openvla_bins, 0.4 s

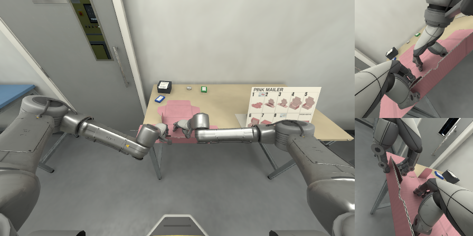R 24 109 767, -1 69 73, -70 -53 49, 104, tips 9 -8 133, 24 111 135, 6 113 135, -11 113 131. L -78 120 706, 2 64 77, -19 76 -63, 12, tips 16 -36 132, 24 -68 134, 7 -59 134, -11 -66 132. Base. Head 0 45. Camera 637, 0 -71 -71

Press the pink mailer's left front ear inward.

128 128 128 128 128 128 251 128 128 128 128 128 128 128 128 128 128 128 128 128 128 128 128 128 128 0 128 118 125 127 134 126 127 135 126 128 128 128 128 128 128 128 128
